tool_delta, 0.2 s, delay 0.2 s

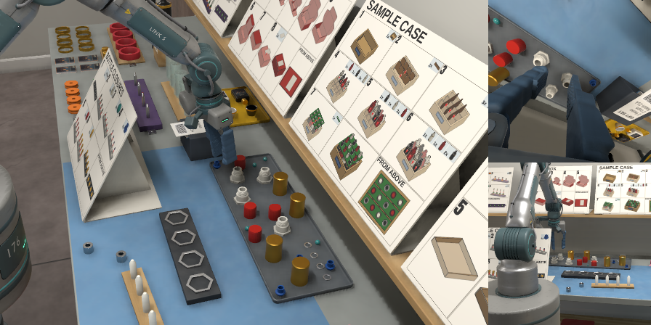R -46 764 1232, 14 98 10, -56 0 83, 38. Base. Camera 881, 1 54 84, 100 -2 0

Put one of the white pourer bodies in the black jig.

R452523550493490472500 B500500500
